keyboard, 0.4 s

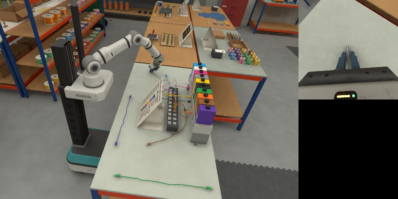R 92 1050 1798, -29 87 41, 82 0 58, 14. Base. Camera 1066, 4 62 78, 100 -7 0

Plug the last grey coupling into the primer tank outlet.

> d13 r42 s17 k2 e6 l1 x14
